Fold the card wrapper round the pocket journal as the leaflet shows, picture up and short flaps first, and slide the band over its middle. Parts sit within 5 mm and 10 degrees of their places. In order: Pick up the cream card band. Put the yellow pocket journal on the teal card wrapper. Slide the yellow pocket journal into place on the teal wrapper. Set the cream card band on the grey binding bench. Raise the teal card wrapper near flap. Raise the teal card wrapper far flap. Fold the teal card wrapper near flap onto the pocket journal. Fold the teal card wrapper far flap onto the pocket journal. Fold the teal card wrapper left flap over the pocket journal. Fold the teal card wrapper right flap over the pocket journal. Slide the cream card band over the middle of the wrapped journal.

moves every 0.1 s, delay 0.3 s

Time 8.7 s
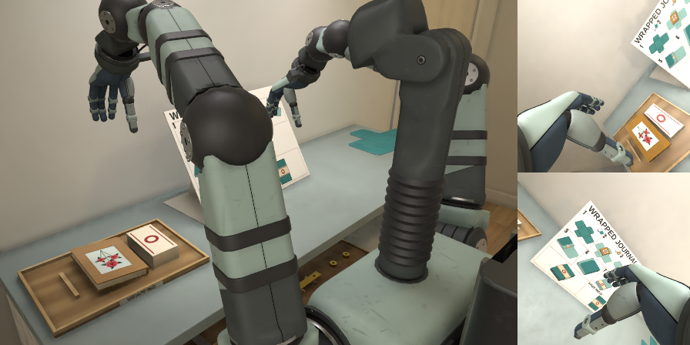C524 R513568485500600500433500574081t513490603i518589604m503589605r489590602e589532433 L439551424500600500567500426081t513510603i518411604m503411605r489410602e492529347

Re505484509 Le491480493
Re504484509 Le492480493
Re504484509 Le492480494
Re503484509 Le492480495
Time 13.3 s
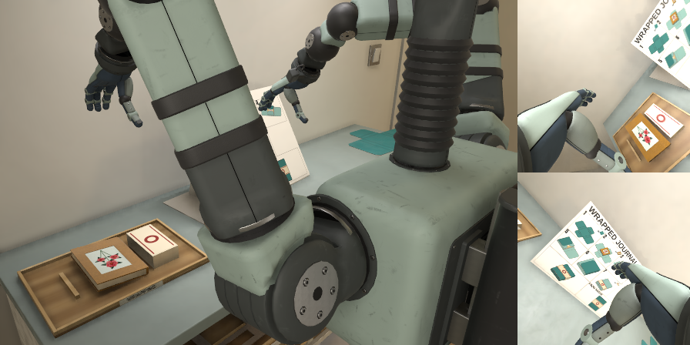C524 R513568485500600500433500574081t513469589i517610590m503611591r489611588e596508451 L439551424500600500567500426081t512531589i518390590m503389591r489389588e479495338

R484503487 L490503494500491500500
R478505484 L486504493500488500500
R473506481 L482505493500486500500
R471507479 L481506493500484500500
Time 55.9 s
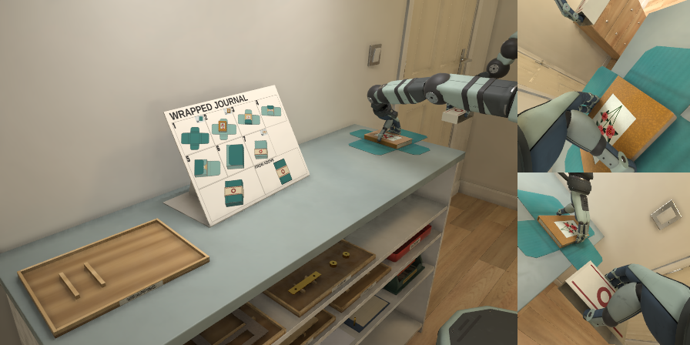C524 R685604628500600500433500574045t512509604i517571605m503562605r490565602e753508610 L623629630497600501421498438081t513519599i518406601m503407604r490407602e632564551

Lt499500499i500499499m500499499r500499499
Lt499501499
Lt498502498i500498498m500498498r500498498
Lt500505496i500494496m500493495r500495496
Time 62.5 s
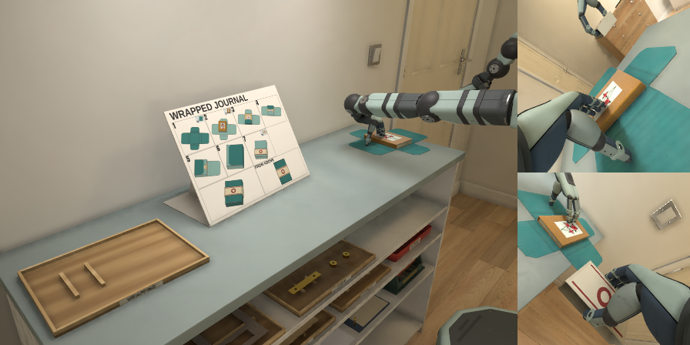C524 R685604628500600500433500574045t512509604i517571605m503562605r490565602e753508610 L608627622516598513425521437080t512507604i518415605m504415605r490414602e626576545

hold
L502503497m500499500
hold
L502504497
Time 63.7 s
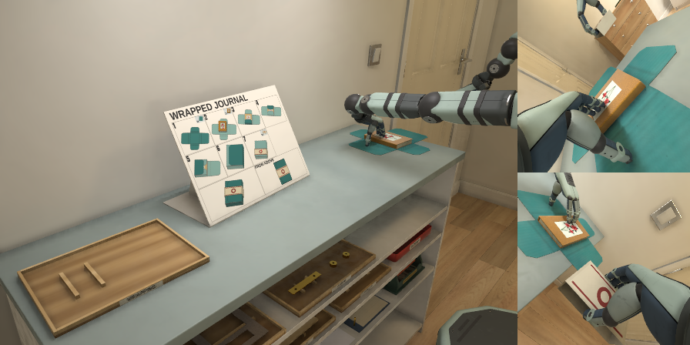C524 R685603628500600500433500574045t512509604i517571605m503562605r490565602e753508610 L609627622516598514425521437081t512508604i518414605m503414605r490414602e628577546

L504504496
Rt501506500i501498500 L507503495
Re498502500 L509503494e474476482
L511504493m501500500
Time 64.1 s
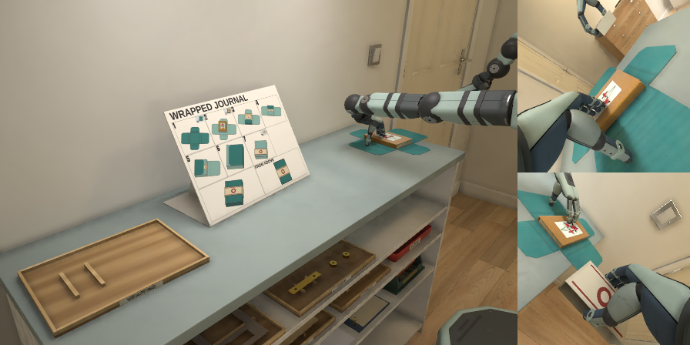C524 R685603628500600500433500574045t512509604i517571605m503562605r490565602e753508610 L609627622516598514425521438080t512507604i518414605m503414605r490414602e628577546

L512504491
L513503492
L512503493t505497501m501501500
L511503493t506497501m502501500
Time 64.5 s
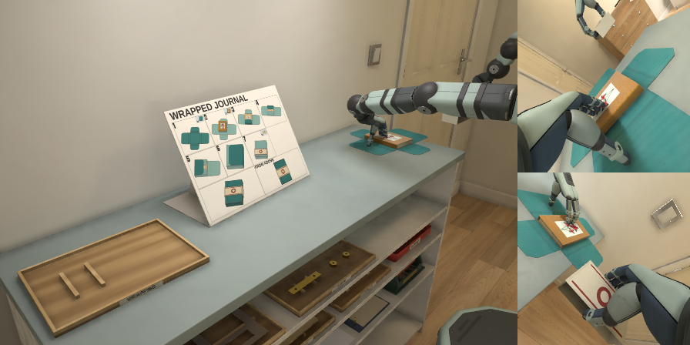C524 R685603628500600500433500574045t513509604i518571605m503562605r490565602e752507611 L612627620515598514425521438081t509508604i517414605m503413605r490414602e620567540

L511503493
L511503493t506496501m501501500
L511503493t506496501
L511503494m500501500
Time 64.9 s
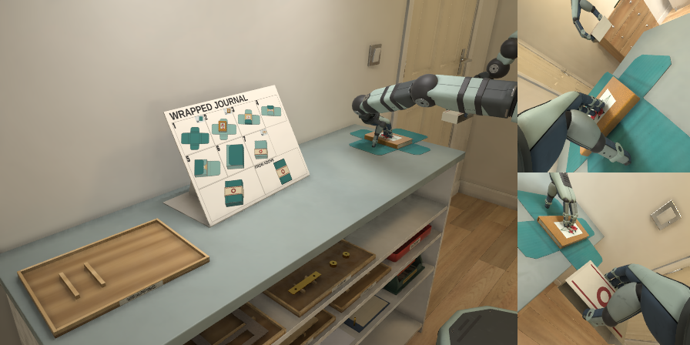C524 R685603628500600500433500574045t513509604i518571605m503562605r490565602e752507611 L615627619515598514425521437081t510508604i517414605m504414605r490414602e617563537

L510503494t506496501
L507503495
Rt499506500m501498500 L505504496m500501501
hold
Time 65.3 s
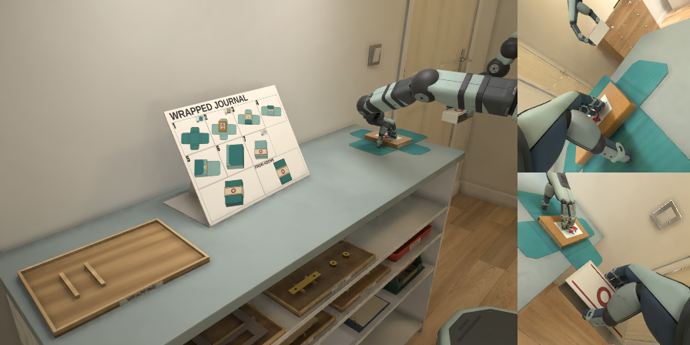C524 R685603628500600500433500574045t513509604i518571605m503562605r490565602e752507611 L619627617515598514425520438080t512507604i517414605m504414605r490414602e616559535

hold
hold
L503502498t503499499i500498499m500498500r500498500
L503501498t503503499i500494498m500493499r500494499
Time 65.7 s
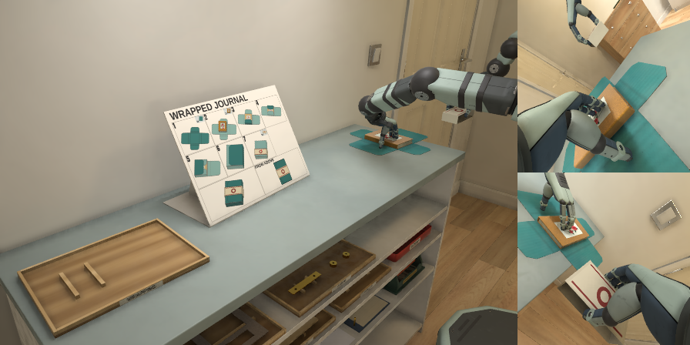C524 R685603628500600500433500574045t513509605i518571605m504562605r490565602e752507611 L620627616515598514425521438079t514506604i517414605m504415606r490414602e615557534

L501499499t502507498i500491496m500488497r500491497
L498498500500500500500t502509496i500490494m500488494r500490495
L494498501500500501500t499512494i500490493m500489493r500492495
L491499502499500501500t497514491i500486490m500490492r500492495
L490500503498500501500t497512492i500489492m500491493r500492494
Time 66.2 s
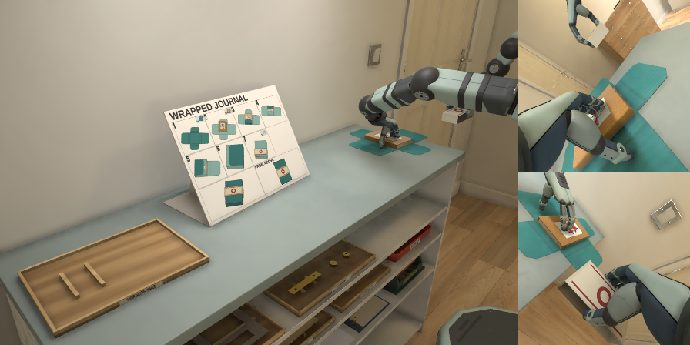C524 R685604628500600500433500574045t513509605i518571605m504562605r490565602e752507611 L620627617516598513425521437081t516510603i517408603m503406604r489407600e615557535

L490500504499500501500t497508494r500492494
L490500504499500502500
L490501504
L490501503499500501500
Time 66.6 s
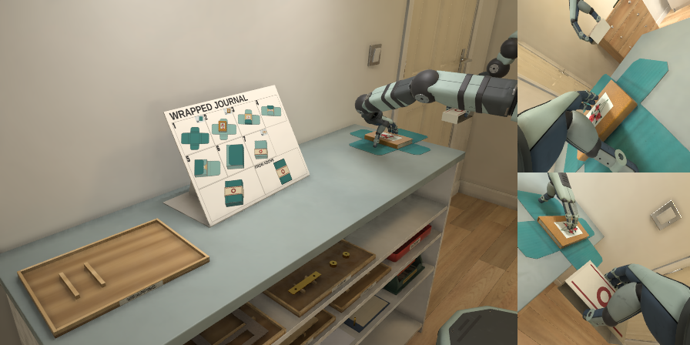C524 R685603628500600500433500574045t513509605i518571605m504562605r490565602e752507611 L616627618515598512424519437081t514525595i518394594m503395595r489398595e617560537

L491501503498500502500
L493502502
L497502500e526528517
L500502497
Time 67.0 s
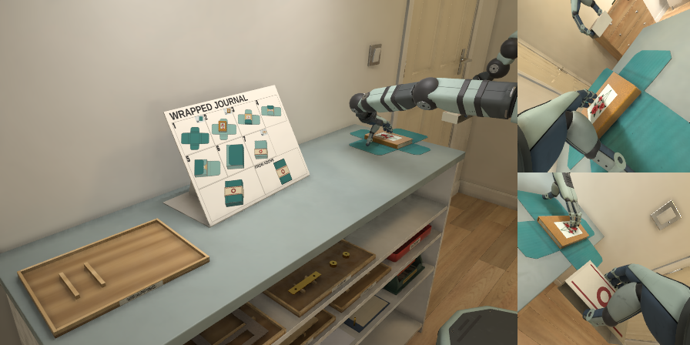C524 R685603628500600500433500574045t513509605i518571605m504562605r490565602e752507611 L611628620513599510424517437081t512528592i518393592m503392593r489392591e621567541

L502501497
hold
hold
hold
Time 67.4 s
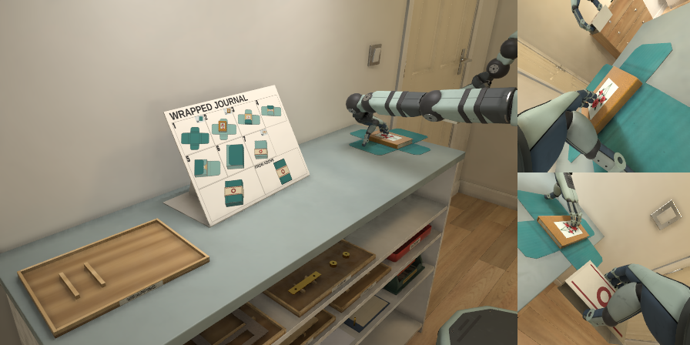C524 R685604628500600500433500574045t513509605i518571605m504562605r490565602e752507611 L609629621512599509424515437081t512528592i518393592m503392593r489392590e629576547

hold
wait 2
L502500496
L503502496
L503502497
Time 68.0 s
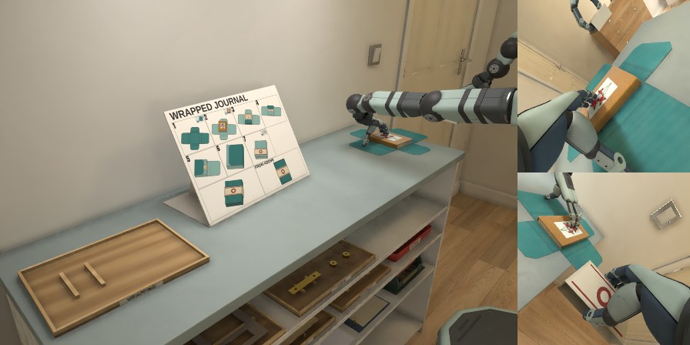C524 R685603628500600500433500574045t513509605i518571605m504562605r490565602e752507611 L609629621511599509424514437081t512528592i518393592m503392593r489392590e629576547

L503501497
hold
hold
Lt501500500
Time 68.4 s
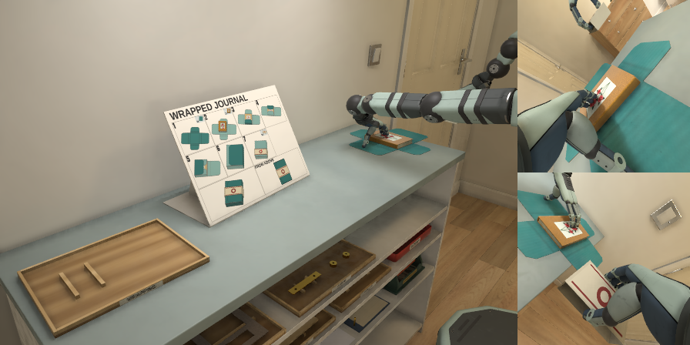C524 R685603628500600500433500574045t513509605i518571605m504562605r490565602e752507611 L609630621511599509424514437081t512529592i518393592m503392593r489392590e630577547

hold
Rt501506500m499497499
L503500496m500501500
L504501496
L507502495
Re498500502 L510502494
L511502493e481508485
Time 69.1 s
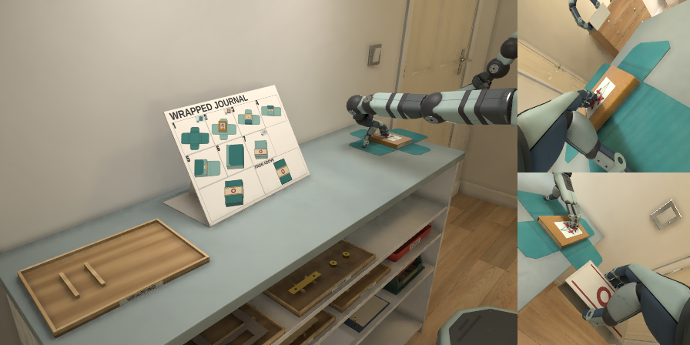C524 R685603628500600500433500574045t513509605i518571605m503562605r490565602e752507611 L609631621511599509424514437081t512529591i518393592m503392593r489392590e632579548

L511503491e474496483
L512503491t502499501m501502502e474475486
Rt499506500 L512502492i501501501e475456489
L513502491e483455492
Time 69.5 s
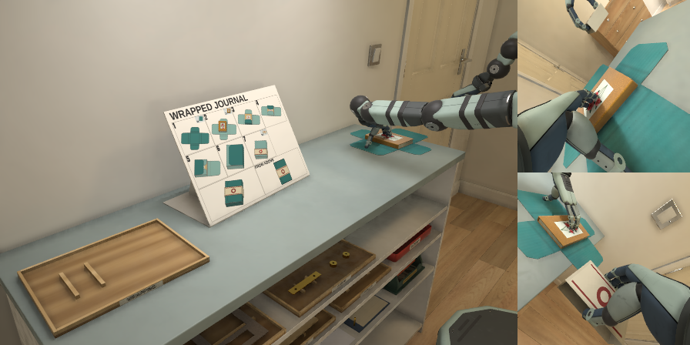C524 R685604628500600500433500574045t513509605i518571605m503562605r490565602e752507611 L612631620510599509424514437081t512529591i517392592m503391592r489392590e631583546

L513502491t503499502m502503503
L511502493t503498502
L509503494m502503502
L508503495t501498501m502504502
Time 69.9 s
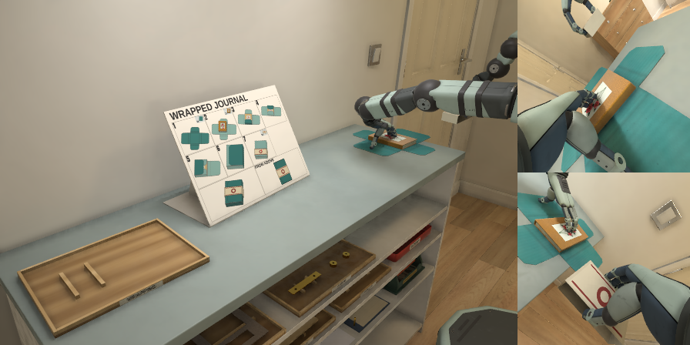C524 R685603628500600500433500574045t513509605i518571605m503562605r490565602e752507611 L616631618511599509424514437081t512529591i518392592m503391593r489392590e621567541

L506503496t502498502
hold
L503503497
hold
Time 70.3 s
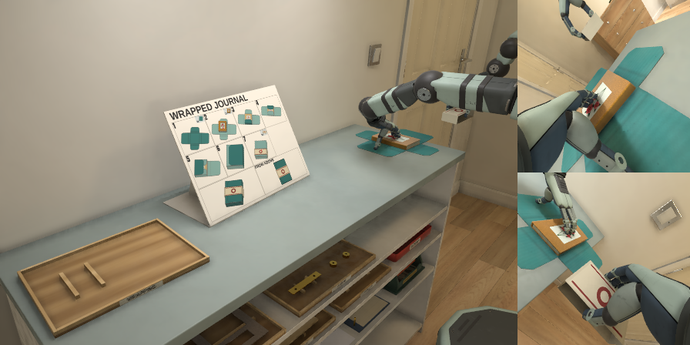C524 R685604628500600500433500574045t513509605i518571605m503562605r490565602e752507611 L619631617511599510424515437081t513529591i518393592m503391593r489392590e621561541

Lt502497502m502504502
L503503497t502497501
L504504496
L505503496
L508503495m502505502
Rt498506499i499498500 L511503494
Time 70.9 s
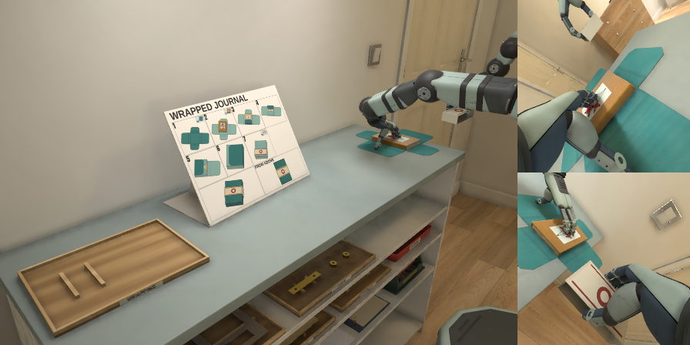C524 R685603628500600500433500574045t513509605i518571605m503562605r490565602e752507611 L619631616511599510424515437081t512529591i518393593m503392593r489392590e621560541

L513503492
L514503491
L514503492
L514503492t501499501
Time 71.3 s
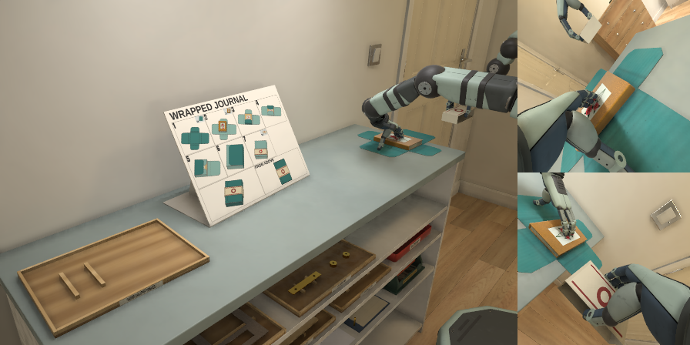C524 R685603628500600500433500574045t512509604i518571605m503562605r490565602e752507611 L622631615511599510424515437081t513528591i518393593m503393593r489392590e621557541

L514503492m503503502
L514503492499501500500
L514503492t500499501
Rt501506500 L514502491t500499501
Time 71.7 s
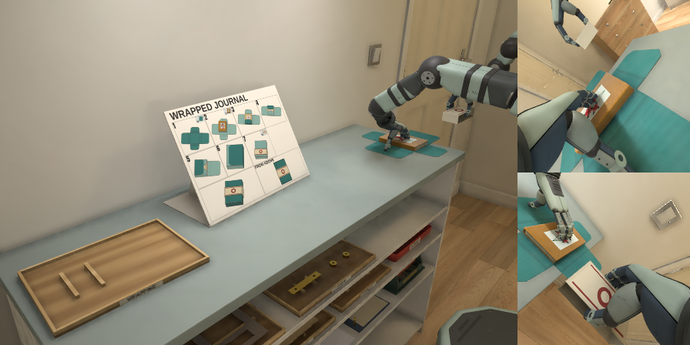C524 R685603628500600500433500574044t511510604i517571605m503562605r490565602e752507611 L628631612511599510424515437081t513529591i518393593m503393593r489392590e622549541

L514502491
L513503492t500500501
L514503492t501500500m501503501
L514502492
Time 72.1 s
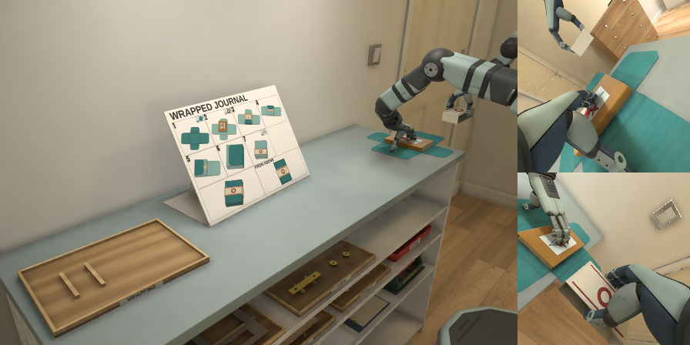C524 R685603628500600500433500574044t512510604i517571605m503562605r490565602e752507611 L633631610512599510424515437081t512529591i518393593m504393593r489392590e624544542

L514502492
L513502492m501502502
L513502492
L514502492499501501500m500502502
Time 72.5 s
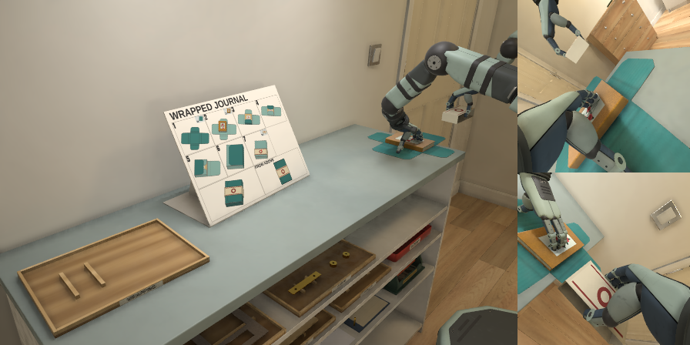C524 R685603628500600500433500574044t512510604i517571605m503562605r490565602e752507611 L637631608512599510424515437081t512530590i518393593m504393593r489392590e626541542

L514502492
L513503492
L513502492
L513502492499501500500
